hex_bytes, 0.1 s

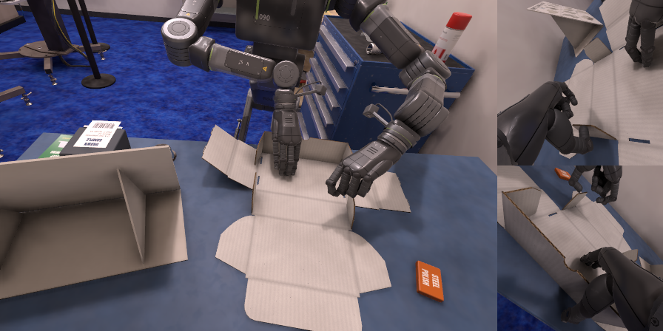R 147 486 554, 0 100 0, 12 0 -99, 96, tips 16 -8 123, 21 105 125, 4 106 125, -13 107 122, -28 104 102. L 254 432 372, -4 97 -25, 93 13 35, 26, tips 17 -19 106, 16 -77 107, 6 -44 74, -10 -40 66, -21 -39 59. Base. Camera 503, 5 69 72, 100 -8 0

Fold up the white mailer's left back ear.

80080080080080080020E800800800800800800800800800800800800800800800854792840800800800B32800800800800800800800800800800800800800800800800800800
